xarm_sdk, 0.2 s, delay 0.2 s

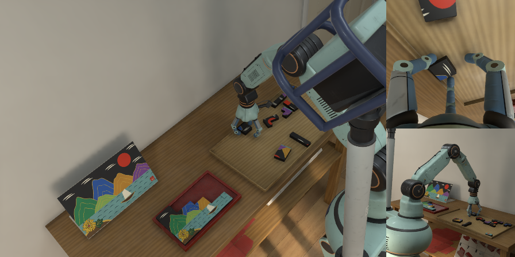R 512 -57 23, 0 0 -100, -49 87 0, 63, tips 0 -39 146, 34 20 147, -34 19 147. Base. Camera -226 748 1221, 56 -40 -73, -69 -71 -13
arm.set_servo_cartesian([512.4, -57.3, 22.8, 179.9, 0.2, -150.4])
arm.set_gripper_position(375)
arm.move_thumb(0.0, -39.5, 146.4)
arm.move_index(34.2, 19.8, 146.9)
arm.move_middle(-33.7, 19.5, 147.0)
base.move(0.0, 0.0, 0.0)

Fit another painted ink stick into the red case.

arm.set_servo_cartesian([512.9, -57.2, 23.3, 179.9, 0.2, -149.9])
arm.set_gripper_position(237)
arm.move_thumb(0.0, -28.0, 146.4)
arm.move_index(23.2, 13.8, 146.9)
arm.move_middle(-24.5, 14.1, 147.0)
base.move(-0.1, -0.2, 0.0)
